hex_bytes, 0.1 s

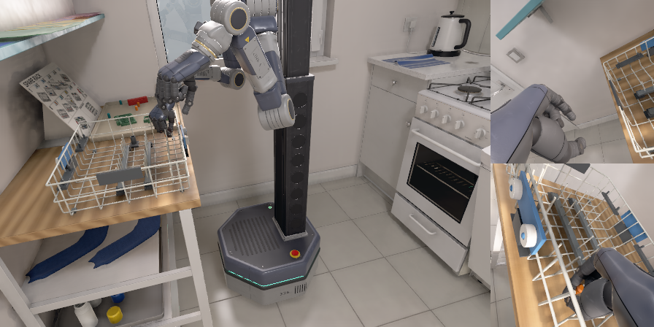R -318 458 1035, 0 100 0, -51 0 -86, 0, tips 12 39 123, 20 41 120, 6 45 63, -10 43 56, -22 42 51. L -175 230 668, -17 98 -4, 86 17 49, 17, tips 15 -24 124, 15 -69 125, 6 -43 75, -10 -41 66, -21 -40 59. Base. Camera 1328, -3 50 87, 100 6 0

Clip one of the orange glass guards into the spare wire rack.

81E7F67F6800800800FFF7FA7E080D7FA81A80D800800800800800800800800800800800800800800800D2C800800800800800800800800800800800800800800800800800800
